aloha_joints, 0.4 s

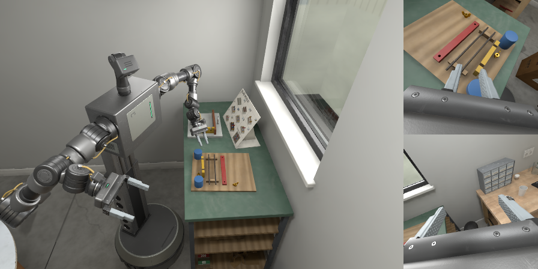R joints -27 79 74 133 -65 -5 -65, 460 -473 557, 93 21 -31, 21 -98 -1, 110. L joints 42 84 -108 134 16 -22 -129, 336 328 139, 58 -44 -69, -61 -79 -1, 36. Torso joints 928. Base. Camera 853 -840 1229, -32 71 -62, 91 42 0
[0.742, 1.471, -1.880, 2.343, 0.275, -0.392, -2.258, 0.33, -0.478, 1.376, 1.293, 2.329, -1.131, -0.084, -1.132, 1.00, 0.928, 0.000, 0.000, 0.000]

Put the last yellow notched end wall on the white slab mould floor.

[0.946, 1.257, -1.869, 2.217, -0.042, -0.213, -2.255, 0.33, -0.477, 1.380, 1.295, 2.327, -1.132, -0.082, -1.129, 1.00, 0.926, 0.000, 0.000, 0.000]
